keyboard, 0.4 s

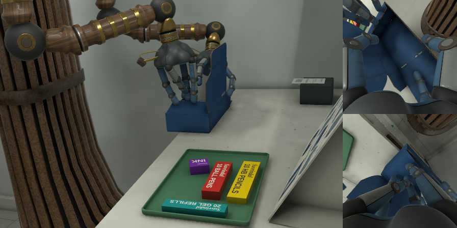R 7 339 1243, 14 99 -6, 39 0 92, 0, tips 0 27 161, 32 5 189, -1 33 189, -32 4 190. L 94 382 1411, -22 71 -67, -93 6 37, 151, tips 0 86 179, 85 0 179, 1 -85 179, -79 1 177. Base. Camera 1254, -3 30 95, 100 9 0

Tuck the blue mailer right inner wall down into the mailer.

R> d8 f44 w8 k2 j4 middle 0 5 1 L> x2 middle -2 -2 -1 ring 1 -2 1
